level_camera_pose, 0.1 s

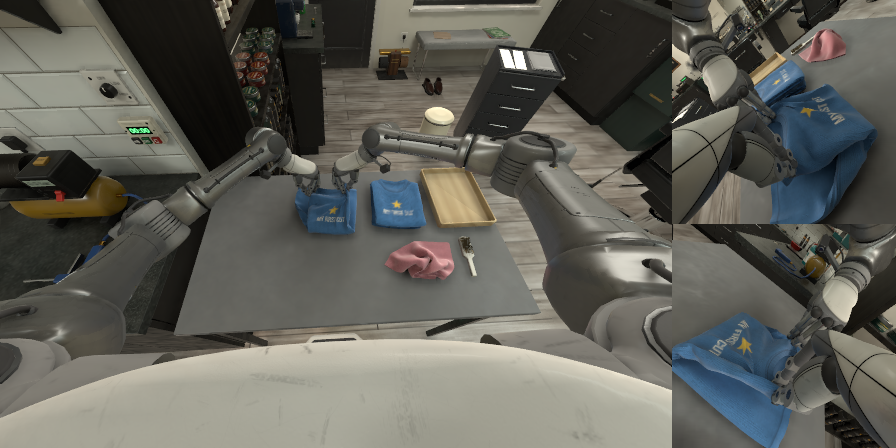R 30 610 540, -3 100 0, -100 -3 -4, 0, tips 17 40 135, 26 54 136, 10 58 138, -11 51 132. L -96 611 527, 1 100 1, -100 1 -6, 0, tips 17 -43 135, 25 -50 134, 10 -56 138, -11 -52 131. Base. Camera 680, 0 84 54, 100 0 0
R508652385497600500400497496000t500500500i500500500m500500500r500500500 L476653382501600501400501494000t500500500i500500500m500500500r500500500 B500500500

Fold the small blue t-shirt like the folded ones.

R508648383495600499400495497000t506543479i492478489m495483491 L476649380504600500400504492000t506460479i494518491m495516491
